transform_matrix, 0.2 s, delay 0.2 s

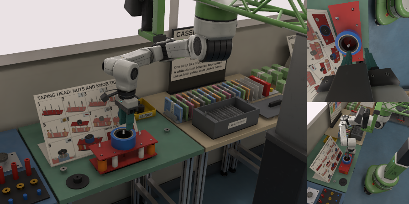R 513 238 199, 0 0 -100, -100 -6 0, 40. Base. Camera -572 830 931, 74 -49 -46, -54 -84 4
matrix: 0.062 -0.998 0.001 0.513 -0.998 -0.062 0.005 0.238 -0.005 -0.002 -1.000 0.199; gripper: 0.040
base: 0.000 0.000 0.000

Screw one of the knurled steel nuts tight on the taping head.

matrix: 0.485 -0.874 -0.002 0.540 -0.874 -0.485 0.003 0.313 -0.003 0.000 -1.000 0.168
